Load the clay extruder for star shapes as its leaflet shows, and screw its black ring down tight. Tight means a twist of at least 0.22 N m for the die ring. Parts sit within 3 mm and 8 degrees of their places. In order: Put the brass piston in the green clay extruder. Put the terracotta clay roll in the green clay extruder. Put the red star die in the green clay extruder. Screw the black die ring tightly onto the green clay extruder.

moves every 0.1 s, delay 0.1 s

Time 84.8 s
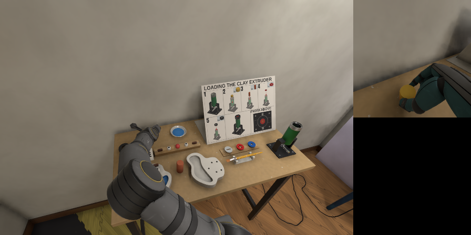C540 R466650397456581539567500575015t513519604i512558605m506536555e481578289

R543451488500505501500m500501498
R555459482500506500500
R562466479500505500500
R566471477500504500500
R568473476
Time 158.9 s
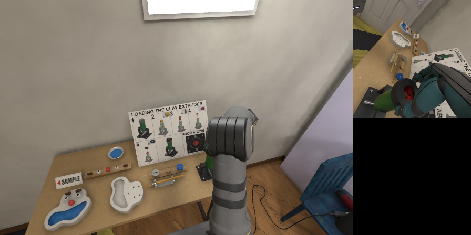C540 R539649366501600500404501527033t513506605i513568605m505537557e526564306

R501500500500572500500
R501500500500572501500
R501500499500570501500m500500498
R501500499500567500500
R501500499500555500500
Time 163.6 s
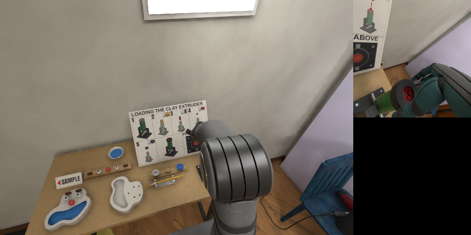C540 R540649366500600500569500572049t513497605i512581605m505537562e524554282

R499500500500456501500
R500499501501468500500
R501499502501476500500
R501499501501480500500
R501499501500481500500
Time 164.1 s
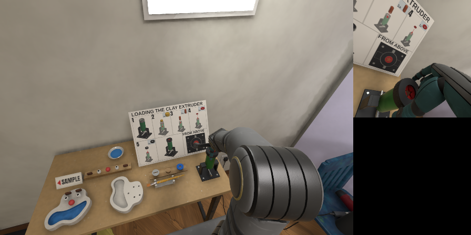C540 R539650366499600499522501598049t513497605i512581605m505537562e529554279

R501499501500481499500
R501499501500480499500
R500499501500478500500
R500499501500470500500
R499499502501461501500
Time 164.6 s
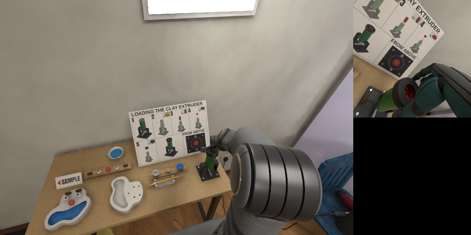C540 R540650365500600498495502600049t513497605i512581605m505537562e529554280

R499498503502452501500
R499498503502442501500
R500498503502434501500
R500500501501427501500
R500500500500424501500
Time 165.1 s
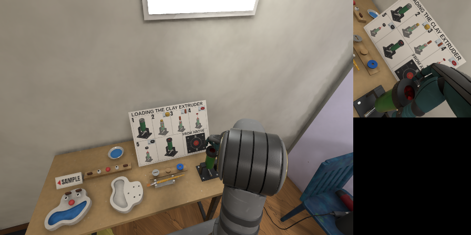C540 R539649366501600500429501571049t513497605i512581605m505537562e525558295

R500501499499423501500
R500501498499428501500
R500501498499447501500
hold
hold
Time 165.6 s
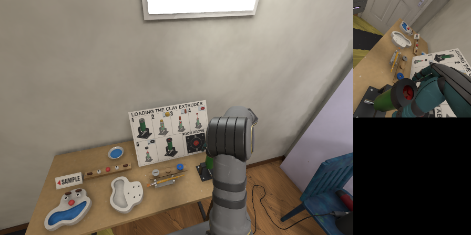C540 R539649366500600500400500495049t513497605i512581605m505537562e527568311

hold
hold
hold
Rt500503500i500497500
Rt500505500i500495500
hold
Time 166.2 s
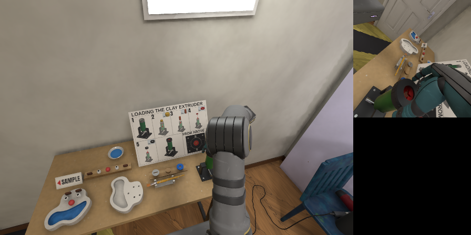C540 R539649366500600500400500492043t513501605i512577605m505537562e527568312

Rt500504500i500496500
Rt500504500i500496500
Rt500504500i500495500
Rt500503500i500495500
Rt500500499i500495500
Rt500498500i500495500
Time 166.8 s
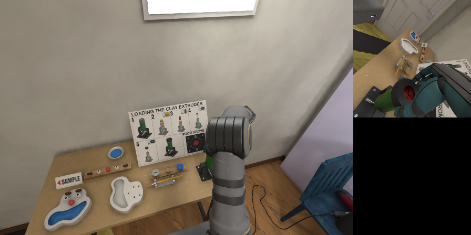C540 R539649366500600500400500492036t513505604i512571605m505537562e527568312

Rt500503500i500497500
Rt500510500i501491499m500500498
Rt501516499i502485498m500500497
R501500501500505500500t501516499i502484498
R500500501500523500500t501518498i502482497m500500497
R500500501500544500500e495482476
R500499501500560500500m500500497
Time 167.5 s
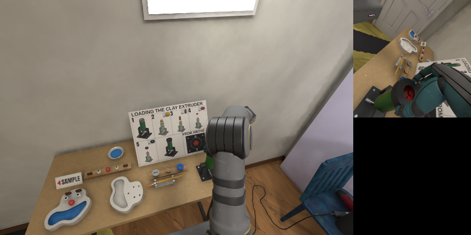C540 R539649366500600500400500502033t513507604i514568605m505537559e527566309

R501499501500569500500
R501499500500572500500
R501500500500573500500m500500498
R501500500500570500500
R501500499500567500500
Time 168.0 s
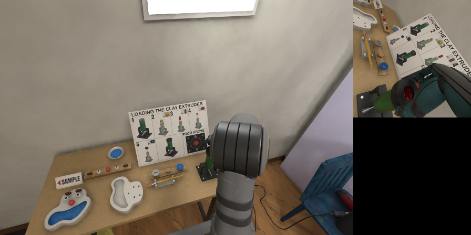C540 R539650366501600499439501579034t512506604i514568605m506537555e526556290

R501500499501555500500t503518499i500483498m500500498
R501499499501541500500
R501499500501528500500
R501500501501521499500
R500500501500519499500
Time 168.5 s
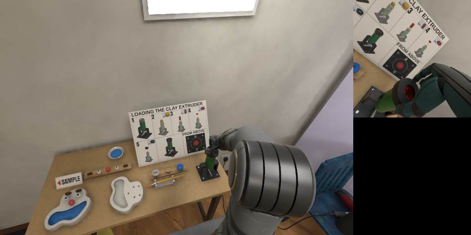C540 R540650366499600499498501600032t513508605i512570605m506537553e529554280

R500500501500518499500
R500500501500518500500
R500500501500519500500t500515498m500501499
R500500501500522500500
R501500501500527499500
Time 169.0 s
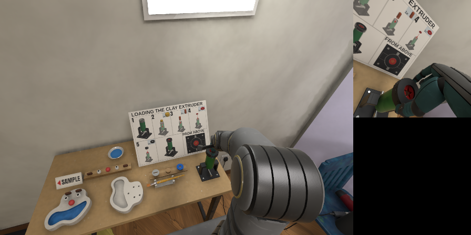C540 R539650366499600499524501597033t512509604i511570605m506538552e529554279

R501500501500530499500
R502499501501532498500
R502499501500538498500
R502499501500550499500
R502499501500561499500e450513527
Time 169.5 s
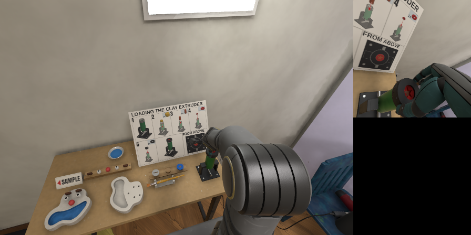C540 R540650366499600500558501581033t512508604i512570605m506538552e523555282

R501500500500569499500i502480497
R500500499500572499500
R499500499500573500500
R499500499500573500500
R499500499499573500500
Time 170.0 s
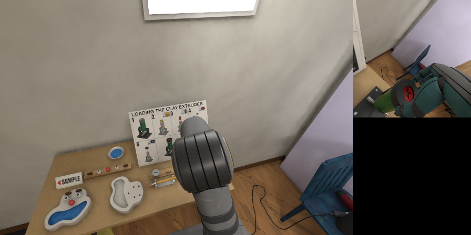C540 R541649366500600501600500505034t513506604i512568605m506538552e504564296

R498500499499573501500
R498500500499573501500
R498500500499563501500
R499500501499543501500
hold
